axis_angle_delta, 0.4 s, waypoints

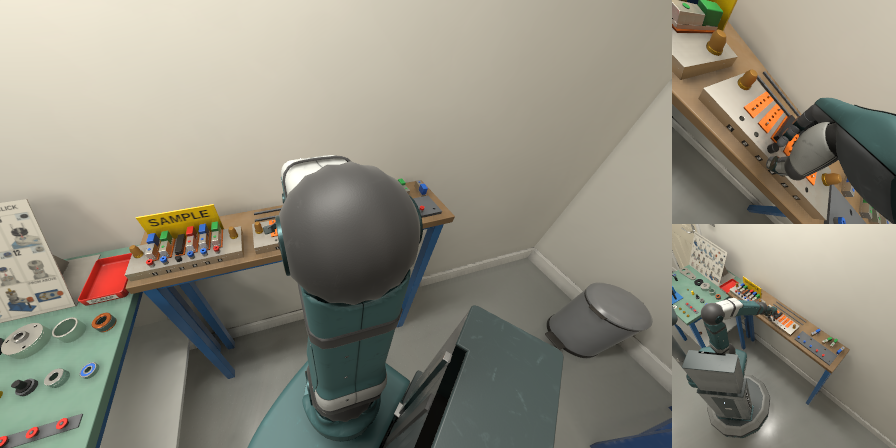R 394 -244 66, -4 -8 -100, 86 -51 1, 10, tips 15 29 124, 15 64 125, 6 44 74. Base. Head -53 44. Camera -11 108 600, 43 -57 -69, -80 -60 0

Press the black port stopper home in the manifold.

position: -0.2 0.0 -1.3; rotation: 0.54 -0.24 -0.81 8.9; thumb: 0.0 0.0 0.0; index: 0.0 0.0 0.0; middle: 0.0 0.0 0.0
base: 0.0 0.0 0.0
